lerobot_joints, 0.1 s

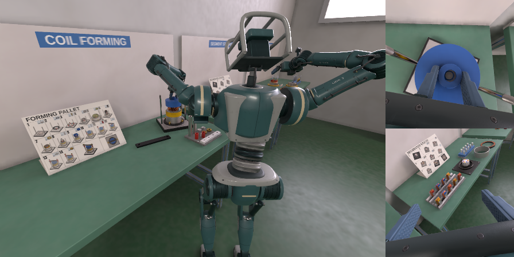R joints 33 138 -4 133 -78 34 48, 403 -320 444, 88 0 -47, 1 -100 0, 110. L joints -43 136 32 92 -88 58 73, 572 387 226, 41 28 -87, 56 -83 0, 39. Torso joints 364. Base. Camera -742 275 599, 90 -3 -43, -2 -100 2
{"right_j1.pos": 33.2, "right_j2.pos": 137.6, "right_j3.pos": -3.8, "right_j4.pos": 133.2, "right_j5.pos": -78.3, "right_j6.pos": 34.4, "right_j7.pos": 48.2, "right_grip.pos": 100, "left_j1.pos": -43.2, "left_j2.pos": 135.7, "left_j3.pos": 32.2, "left_j4.pos": 92.3, "left_j5.pos": -87.8, "left_j6.pos": 58.5, "left_j7.pos": 73.0, "left_grip.pos": 36, "t1.pos": 364.0, "forward.pos": 0.0, "left.pos": 0.0, "turn_left.pos": 0.0}

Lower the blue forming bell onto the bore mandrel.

{"right_j1.pos": 33.4, "right_j2.pos": 137.6, "right_j3.pos": -3.9, "right_j4.pos": 133.3, "right_j5.pos": -78.3, "right_j6.pos": 34.4, "right_j7.pos": 48.2, "right_grip.pos": 100, "left_j1.pos": -43.5, "left_j2.pos": 135.7, "left_j3.pos": 31.9, "left_j4.pos": 92.7, "left_j5.pos": -88.5, "left_j6.pos": 57.8, "left_j7.pos": 73.8, "left_grip.pos": 27, "t1.pos": 364.2, "forward.pos": 0.0, "left.pos": 0.0, "turn_left.pos": 0.0}
